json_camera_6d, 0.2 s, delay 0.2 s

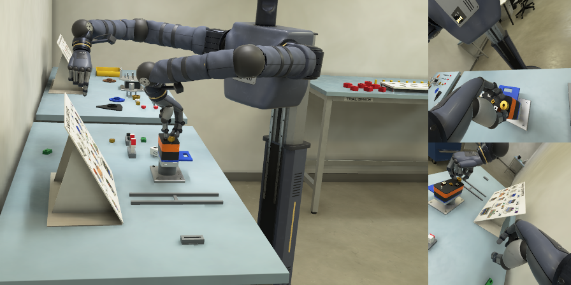R -438 -175 2027, -7 96 26, 18 27 -95, 10, tips 16 29 125, 15 65 125, 7 44 74, -10 40 66, -21 39 60. L -137 -28 1885, -8 96 26, -57 16 -80, 25, tips 14 -28 124, 25 -68 126, 6 -67 125, -10 -42 58, -22 -41 52. Base. Camera 1490, 8 -96 -27
{"right": {"position": [-0.438, -0.175, 2.027], "rotation": [0.981, 0.024, 0.190, 0.177, 0.273, -0.946], "gripper": 0.010, "thumb": [0.016, 0.029, 0.125], "index": [0.015, 0.065, 0.125], "middle": [0.007, 0.044, 0.074], "ring": [-0.010, 0.040, 0.066], "little": [-0.021, 0.039, 0.060]}, "left": {"position": [-0.137, -0.028, 1.885], "rotation": [0.817, 0.211, -0.537, -0.571, 0.165, -0.804], "gripper": 0.025, "thumb": [0.014, -0.028, 0.124], "index": [0.025, -0.068, 0.126], "middle": [0.006, -0.067, 0.125], "ring": [-0.010, -0.042, 0.058], "little": [-0.022, -0.041, 0.052]}, "base": [0.000, 0.000, 0.000]}

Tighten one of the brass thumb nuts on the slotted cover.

{"right": {"position": [-0.437, -0.175, 2.027], "rotation": [0.981, 0.024, 0.190, 0.177, 0.274, -0.945], "gripper": 0.011, "thumb": [0.016, 0.029, 0.125], "index": [0.015, 0.064, 0.125], "middle": [0.007, 0.044, 0.074], "ring": [-0.010, 0.040, 0.065], "little": [-0.021, 0.039, 0.060]}, "left": {"position": [-0.134, -0.030, 1.883], "rotation": [0.954, -0.005, 0.301, 0.291, 0.271, -0.918], "gripper": 0.025, "thumb": [0.014, -0.027, 0.124], "index": [0.024, -0.068, 0.125], "middle": [0.007, -0.067, 0.125], "ring": [-0.010, -0.039, 0.064], "little": [-0.022, -0.039, 0.059]}, "base": [0.000, 0.000, 0.000]}
